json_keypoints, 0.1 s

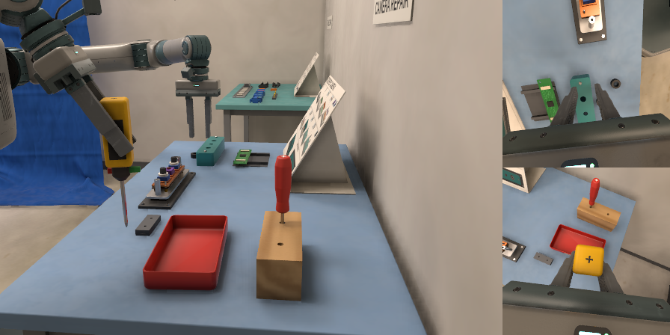R 552 -502 232, 52 4 -85, 8 -100 0, 42. L 653 138 101, 0 0 -100, -98 19 0, 40. Camera 695 -1205 402, 8 95 -30, 100 -9 0
{"right": {"points": [489.6, -506.7, 334.2, 549.4, -471.1, 231.7, 554.1, -532.8, 231.7]}, "left": {"points": [653.6, 137.5, 220.7, 624.1, 143.7, 100.8, 682.7, 132.3, 100.6]}}

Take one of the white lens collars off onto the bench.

{"right": {"points": [489.1, -506.3, 335.4, 549.4, -475.6, 232.9, 553.4, -527.4, 232.9]}, "left": {"points": [627.5, 69.1, 220.8, 597.7, 75.0, 101.0, 656.3, 63.6, 100.7]}}
